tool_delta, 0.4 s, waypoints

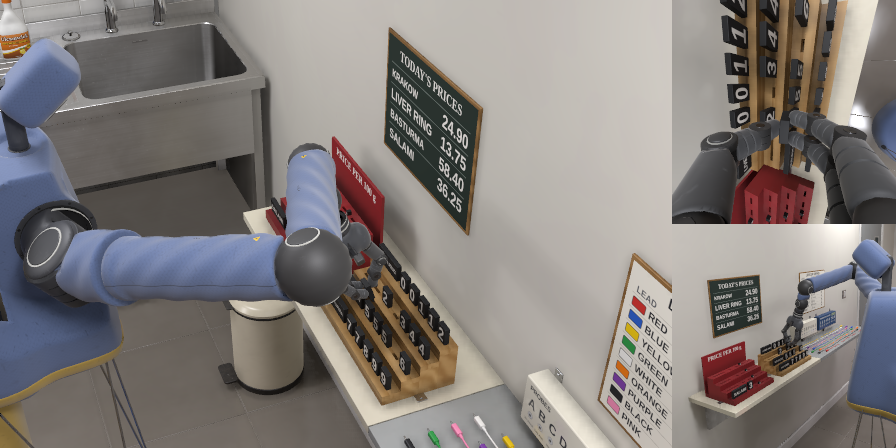R 74 1278 1580, 36 92 14, -85 38 -35, 7, tips 0 -14 175, 15 15 178, -15 15 178. Base. Camera 1449, 0 58 82, 100 -1 0

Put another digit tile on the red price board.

R354513502483499500493t500512495i500490495m500490496 B500500500
